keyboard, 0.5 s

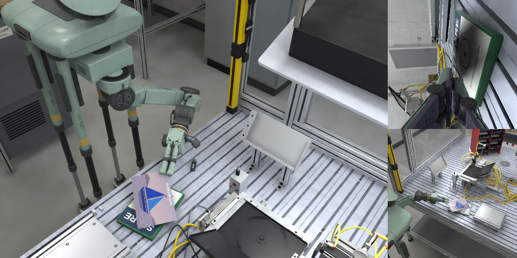R -84 875 775, -21 22 -95, 5 98 21, 1. Camera 938, 0 66 75, 100 -1 0

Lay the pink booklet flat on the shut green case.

> z14
